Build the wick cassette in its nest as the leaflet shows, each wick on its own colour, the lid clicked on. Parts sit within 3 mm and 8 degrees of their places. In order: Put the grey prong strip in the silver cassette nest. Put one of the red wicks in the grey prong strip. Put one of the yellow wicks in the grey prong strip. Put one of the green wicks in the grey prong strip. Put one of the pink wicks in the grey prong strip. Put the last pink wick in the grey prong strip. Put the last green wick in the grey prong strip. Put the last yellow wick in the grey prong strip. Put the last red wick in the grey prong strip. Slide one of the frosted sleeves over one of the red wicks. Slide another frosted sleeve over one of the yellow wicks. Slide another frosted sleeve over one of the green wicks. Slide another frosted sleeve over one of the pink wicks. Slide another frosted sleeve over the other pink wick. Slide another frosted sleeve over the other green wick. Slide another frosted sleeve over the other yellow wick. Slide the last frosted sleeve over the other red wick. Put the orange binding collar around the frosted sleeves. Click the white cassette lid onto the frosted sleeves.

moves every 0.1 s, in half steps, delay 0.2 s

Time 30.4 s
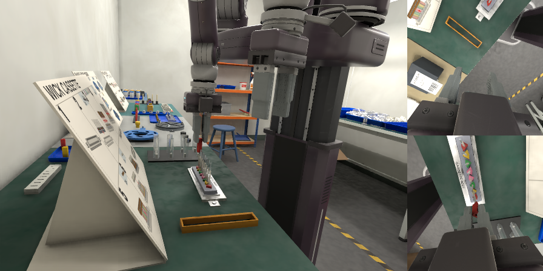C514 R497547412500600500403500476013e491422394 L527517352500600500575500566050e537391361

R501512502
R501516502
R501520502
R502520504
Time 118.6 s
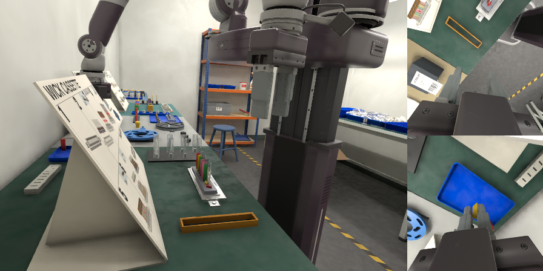C514 R417544438499600499445499416013e453425446 L527517353500600500575500566050e538391361

R609492514501522497500
R608492512500522500500
R604492499500522500500
R598494481499520498500
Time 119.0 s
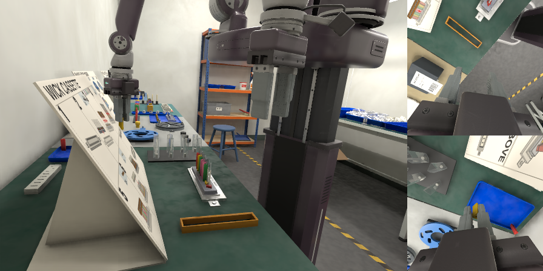C514 R439541441500600500432500427013e462417446 L527517353500600500575500566050e538391361

R587498455499520498500e546492462
R577500434501520497500e552498448
R571498421501520497500e555498440
R570496419499520498500e551496440
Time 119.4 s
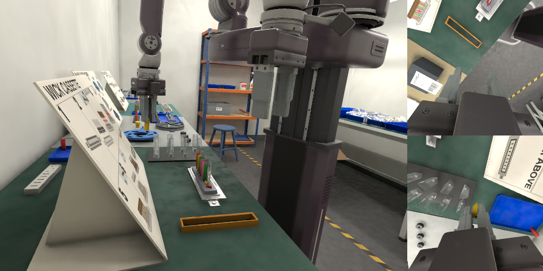C514 R458540435499600500422499438013e472415439 L527517353500600500575500566050e538391361

R571496421497518499500e548496439
R572498423497518499500e553498443
R569498422499520498500e560502449
R571496421500520500500e563504456
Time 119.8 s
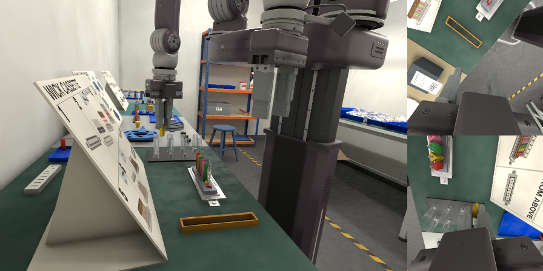C514 R473540418500600500414500449013e482414425 L527517353500600500575500566050e538391361

R572494419500520500500
R572496420497518499500
R568500429496516497500
R561502437498516496500
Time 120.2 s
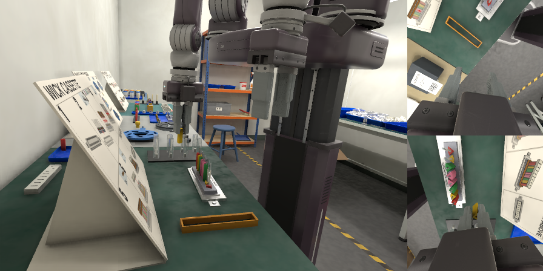C514 R487539402499600501407499462013e496414416 L527517352500600500575500566050e538391361

R553502450499514498500
R551504462499510498500
R535508476499506498500
R520512486
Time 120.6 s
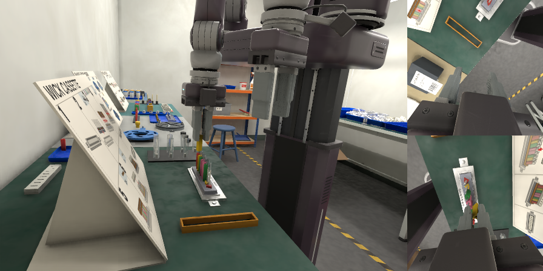C514 R500540390499600500404499472013e504416410 L527517352500600500575500566050e538391361

R508512494
R501510497
hold
hold
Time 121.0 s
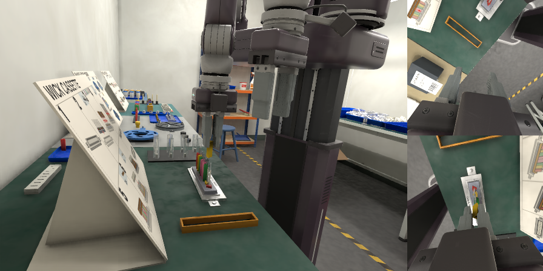C514 R503542387500600500403500474013e506419408 L527517352500600500575500566050e538391361

hold
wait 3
R500500504
hold
hold
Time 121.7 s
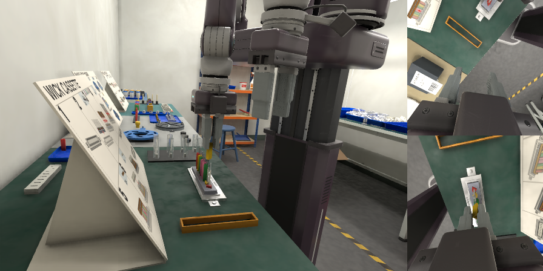C514 R503543387500600500403500474013e506419408 L527517352500600500575500566050e538391361

hold
R503500501
R502502499
R502504499
hold
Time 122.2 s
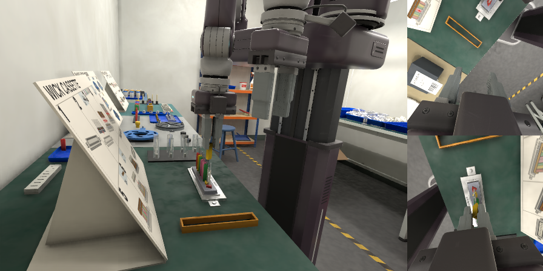C514 R503543387500600500403500474013e506420408 L527517352500600500575500566050e538391361

hold
R501500502
hold
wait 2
R500500500
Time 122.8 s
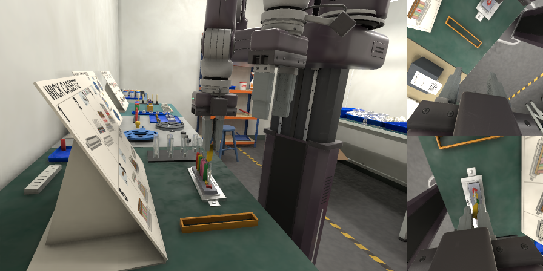C514 R504544387500600500403500474013e506420407 L527517352500600500575500566050e538391361

R500502500
R500504500
R501506502
R501508502
R502510504
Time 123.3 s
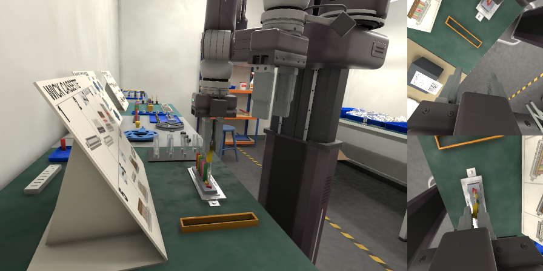C514 R504545387500600500403500474013e506421407 L527517352500600500575500566050e538391361

R502512504
R501512502498502501500
R503512501
R501510502
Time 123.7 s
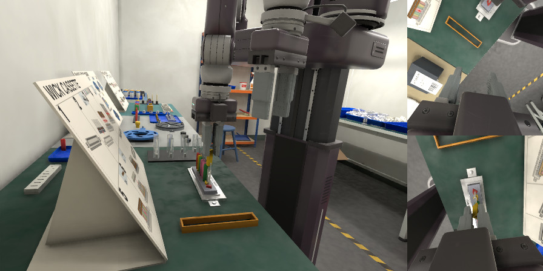C514 R504547387500600500403500474013e506423406 L527517352500600500575500566050e538391361

R501510502
R498514501
R498518501
R499522503
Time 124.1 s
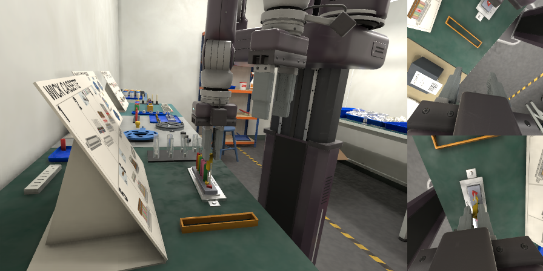C514 R504551387500600500403500475013e506426405 L527517352500600500575500566050e538391361

R499522503
R501522502
R501520502
R502516504
